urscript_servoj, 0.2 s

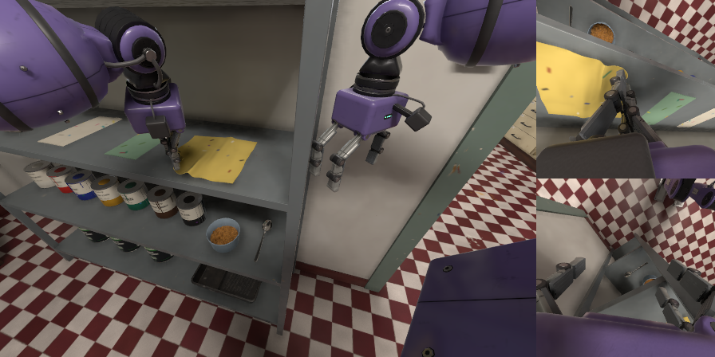R joints 64 130 -27 123 122 -77 29, 436 -361 971, 0 0 -100, 0 100 0, 128. L joints 129 45 -72 86 -98 90 60, 696 -45 966, 31 -2 -95, 16 99 3, 0. Torso joints 294. Camera 214 -41 1230, 68 -38 -62, -48 -87 0
servoj([1.1156, 2.2701, -0.4672, 2.1471, 2.1279, -1.3366, 0.4997]) # right
rq_move(0) # right
servoj([2.2568, 0.7903, -1.2629, 1.4952, -1.7052, 1.5683, 1.0394]) # left
rq_move(255) # left
set_torso([0.294])

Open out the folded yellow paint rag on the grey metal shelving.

servoj([1.1141, 2.2690, -0.4654, 2.1470, 2.1265, -1.3372, 0.5010]) # right
servoj([2.2610, 0.8001, -1.2667, 1.5389, -1.7309, 1.5586, 1.0380]) # left
